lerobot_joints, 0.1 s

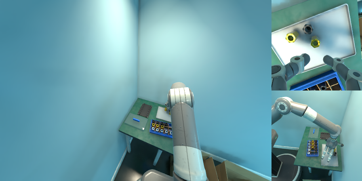R joints -18 53 -24 73 -1 71 88, 724 30 898, -3 -5 -100, -42 -91 6, 29, tips 0 -28 176, 30 122 159, 0 25 178, -30 122 159. Torso joints 755. Base. Camera 22 184 1637, 75 25 -62, 32 -95 0
{"j1.pos": -18.0, "j2.pos": 52.9, "j3.pos": -24.4, "j4.pos": 72.8, "j5.pos": -0.5, "j6.pos": 70.9, "j7.pos": 87.6, "grip.pos": 19, "thumb_x.pos": 0.0, "thumb_y.pos": -27.5, "thumb_z.pos": 175.7, "index_x.pos": 30.3, "index_y.pos": 122.1, "index_z.pos": 159.3, "middle_x.pos": 0.0, "middle_y.pos": 24.9, "middle_z.pos": 177.6, "ring_x.pos": -30.3, "ring_y.pos": 122.5, "ring_z.pos": 159.1, "t1.pos": 755.2, "forward.pos": 0.0, "left.pos": 0.0, "turn_left.pos": 0.0}

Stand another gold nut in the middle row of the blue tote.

{"j1.pos": -16.9, "j2.pos": 56.6, "j3.pos": -25.6, "j4.pos": 67.6, "j5.pos": 1.0, "j6.pos": 73.2, "j7.pos": 92.8, "grip.pos": 19, "thumb_x.pos": 0.0, "thumb_y.pos": -27.1, "thumb_z.pos": 175.8, "index_x.pos": 30.3, "index_y.pos": 124.8, "index_z.pos": 156.7, "middle_x.pos": 0.0, "middle_y.pos": 25.0, "middle_z.pos": 177.5, "ring_x.pos": -30.3, "ring_y.pos": 124.7, "ring_z.pos": 156.7, "t1.pos": 755.3, "forward.pos": 0.0, "left.pos": 0.0, "turn_left.pos": 0.0}
